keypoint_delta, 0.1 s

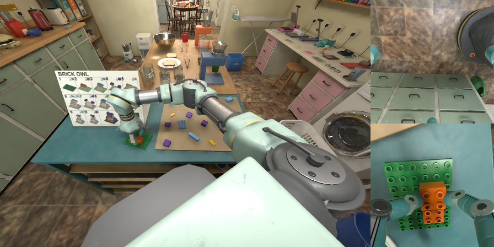R -249 537 349, -3 100 -7, -75 -7 -65, 85, tips 0 -19 146, 19 11 148, -95 55 130. L -538 342 -20, 0 100 0, 85 0 53, 142, tips 0 82 147, 71 -41 147, -71 -41 147. Base. Head -32 50. Camera 1436, 0 77 64, 100 0 0

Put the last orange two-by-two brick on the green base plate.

R497503501491498489513501509t500507497i489487494m500500500 B500500500 E500500
